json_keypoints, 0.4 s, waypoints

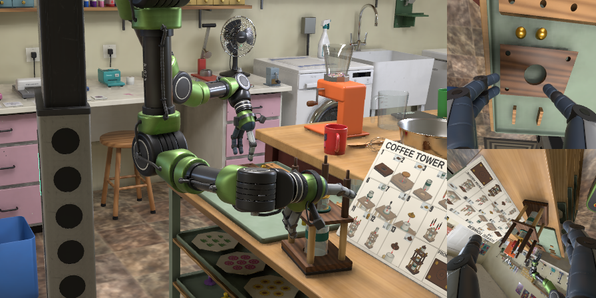R 379 -441 226, 57 54 -62, -81 22 -55, 126, tips 0 -75 146, 12 74 147, -12 74 147. L 517 455 91, 0 0 -100, 17 -99 0, 70, tips 0 44 146, 12 -43 147, -12 -43 147. Base. Camera -198 -1606 725, 28 92 -27, 96 -29 2
{"right": {"points": [310.7, -504.8, 301.2, 437.9, -456.5, 266.3, 320.0, -424.7, 186.2], "thumb": [0.0, -74.9, 145.6], "index": [11.5, 73.6, 146.7], "middle": [-11.5, 73.6, 146.7]}, "left": {"points": [517.0, 455.4, 211.0, 524.4, 410.9, 91.2, 509.0, 499.1, 90.9], "thumb": [0.0, 44.0, 145.8], "index": [11.5, -42.7, 146.7], "middle": [-11.5, -42.7, 146.7]}, "base": [0.0, 0.0, 0.000]}

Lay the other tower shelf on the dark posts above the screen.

{"right": {"points": [310.6, -505.2, 301.0, 437.9, -456.9, 266.1, 319.9, -425.1, 186.0]}, "left": {"points": [516.6, 476.3, 172.3, 524.0, 432.4, 52.2, 508.5, 521.1, 52.5], "thumb": [0.0, 44.2, 145.8], "index": [11.5, -42.8, 146.7], "middle": [-11.5, -42.8, 146.7]}}
